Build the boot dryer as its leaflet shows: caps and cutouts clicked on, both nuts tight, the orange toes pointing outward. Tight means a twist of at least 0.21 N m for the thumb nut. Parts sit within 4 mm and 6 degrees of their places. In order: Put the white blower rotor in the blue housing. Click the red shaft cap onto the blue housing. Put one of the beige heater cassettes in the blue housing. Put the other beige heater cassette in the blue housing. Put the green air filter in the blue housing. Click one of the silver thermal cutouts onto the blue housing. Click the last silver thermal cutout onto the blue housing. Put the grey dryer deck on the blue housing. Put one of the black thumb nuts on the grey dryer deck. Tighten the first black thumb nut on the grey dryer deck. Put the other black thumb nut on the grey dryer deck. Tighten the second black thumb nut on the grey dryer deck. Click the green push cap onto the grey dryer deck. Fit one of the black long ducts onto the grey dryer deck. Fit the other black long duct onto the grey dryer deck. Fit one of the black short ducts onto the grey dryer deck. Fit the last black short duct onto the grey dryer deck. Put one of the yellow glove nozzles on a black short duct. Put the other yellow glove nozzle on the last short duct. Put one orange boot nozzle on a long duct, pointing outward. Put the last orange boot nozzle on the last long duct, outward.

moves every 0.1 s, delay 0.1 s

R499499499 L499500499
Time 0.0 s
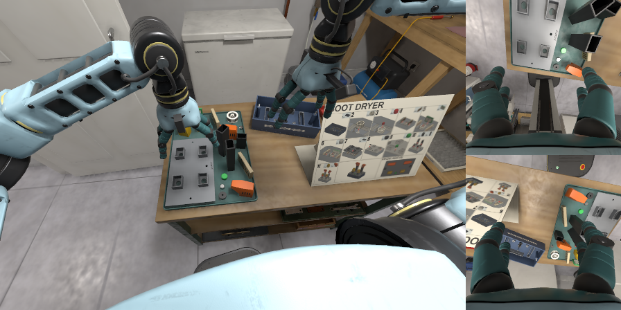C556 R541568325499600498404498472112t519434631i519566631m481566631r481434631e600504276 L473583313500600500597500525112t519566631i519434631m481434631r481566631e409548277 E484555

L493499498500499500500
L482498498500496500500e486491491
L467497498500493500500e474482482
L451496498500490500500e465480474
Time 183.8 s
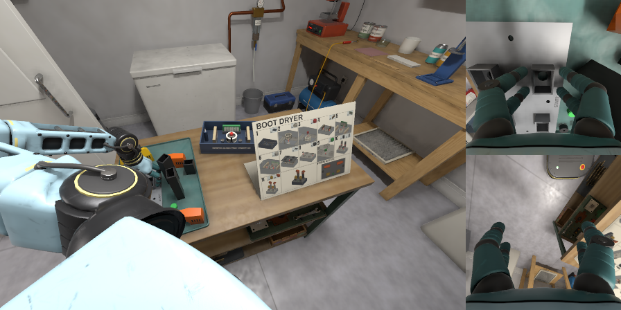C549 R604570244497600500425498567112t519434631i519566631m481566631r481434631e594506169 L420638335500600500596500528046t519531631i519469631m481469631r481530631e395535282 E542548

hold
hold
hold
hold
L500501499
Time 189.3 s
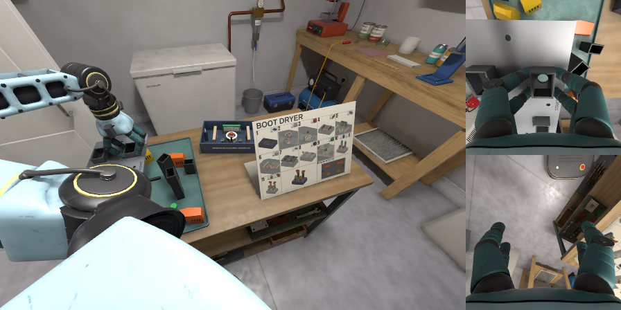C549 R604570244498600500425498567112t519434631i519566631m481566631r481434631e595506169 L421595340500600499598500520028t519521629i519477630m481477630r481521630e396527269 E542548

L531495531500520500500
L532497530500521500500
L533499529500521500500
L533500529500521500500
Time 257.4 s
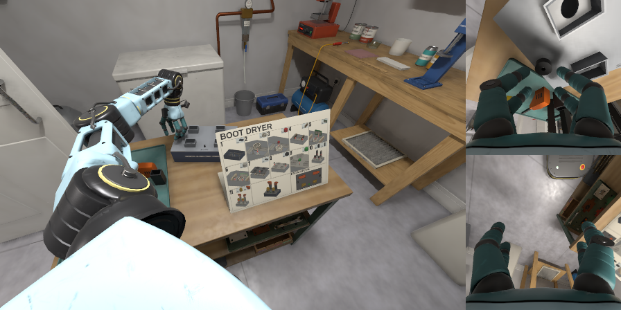C549 R604570244497600500425498567112t519434631i519566631m481566631r481434631e594506168 L437621388487596477585499448039t519527631i519472631m481473631r481527631e424565326 E542548

L503499498500473500500
L503499498500474500500
L503499498500474500500
L503499498500474500500
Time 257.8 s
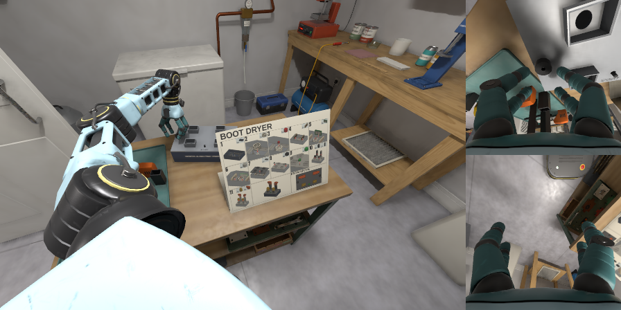C549 R604570244497600500425498567112t519434631i519566631m481566631r481434631e594506168 L438621387494596474597499475039t519527631i519472631m481473631r481527631e425566327 E542548

L503499499500473500500
L503499499501473500500
L503499499500473500500
L503499499500474500500
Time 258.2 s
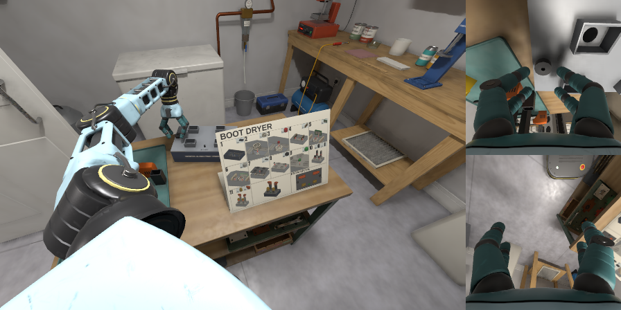C549 R604570244497600500425498567112t519434631i519566631m481566631r481434631e594506168 L439621387502596473600499504039t519527631i519472631m481473631r481527631e425566327 E542548

L503499499500474500500
L502499499500474500500
L502499500500474500500
L503499500500473500500
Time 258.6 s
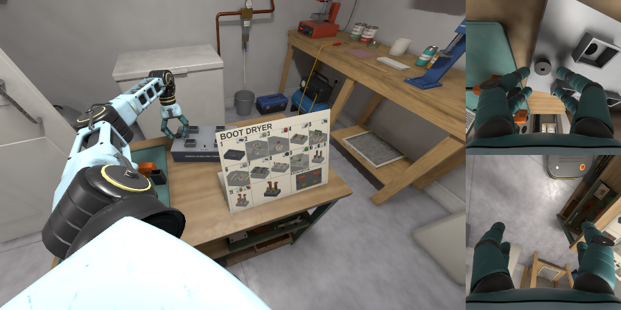C549 R604570244497600500425498567112t519434631i519566631m481566631r481434631e594506168 L440621387509596475595499532039t519527631i519472631m481473631r481527631e423565326 E542548

L503499500500473500500
L504499500500473500500
L503499501500474500500
L503499501500474500500
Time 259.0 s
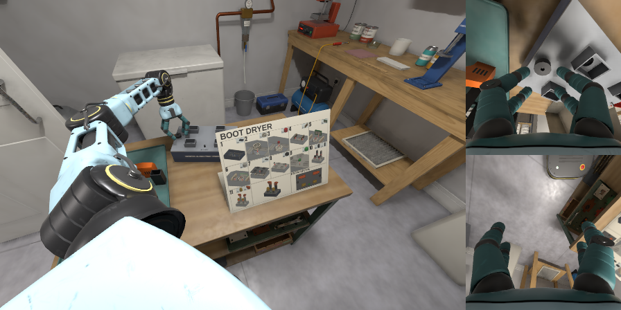C549 R604570244497600500425498567112t519434631i519566631m481566631r481434631e594506168 L441621388516596478582499558039t519527631i519472631m481473631r481527631e421564325 E542548

L502499501501474500500
L502498501501473500500
L501498501500473500500
L501498501500473500500
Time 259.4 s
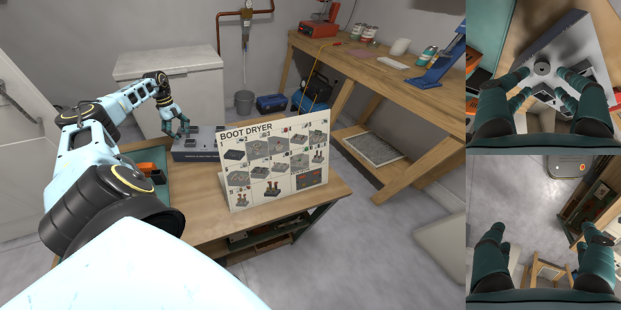C549 R604570244497600500425498567112t519434631i519566631m481566631r481434631e594506168 L442622389521596484562499578039t519527631i519472631m481473631r481527631e418561323 E542548

L501499501500474500500
L500499502500474500500
L501499502500474500500
L500498502500473499500
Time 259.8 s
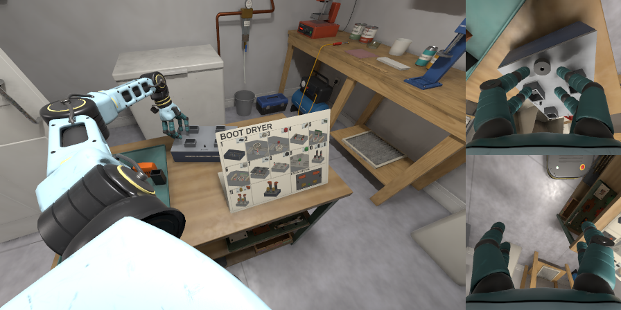C549 R604570244497600500425498567112t519434631i519566631m481566631r481434631e594506169 L443622390524597491537500593039t519527631i519472631m481473631r481527631e415557321 E542548

L500498502500473500500
L499499501500473500500
L500499501500474500500
L500499501501474500500
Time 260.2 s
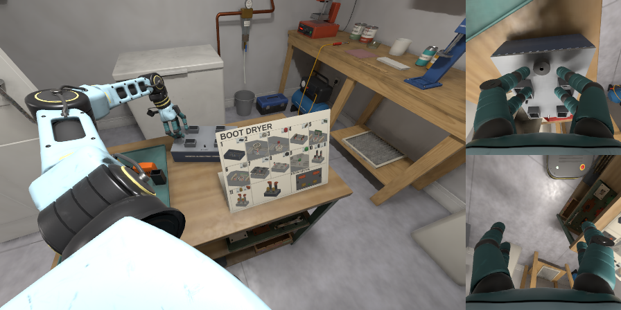C549 R604570244497600500425498567112t519434631i519566631m481566631r481434631e594506169 L443621392526596498509500600039t519527631i519472631m481473631r481527631e413551320 E542548

L499499501501474500500
L499499501500474500500
L499499502500473500500
L499499502500473500500e502484498
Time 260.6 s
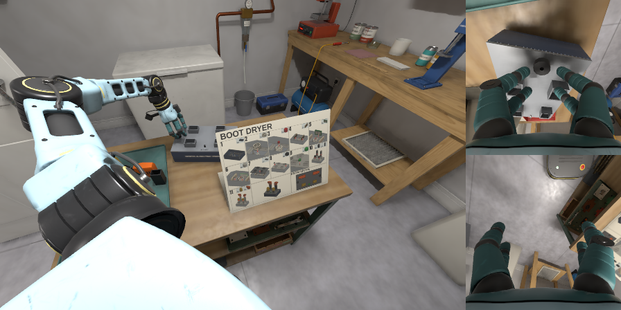C549 R604570244498600500425498567112t519434631i519566631m481566631r481434631e594506169 L443622393525597506480499598039t519527631i519472631m481473631r481527631e413545319 E542548

L499499502500473500500
L498498501500474500500
L498498501500474500500
L498498500500474500500
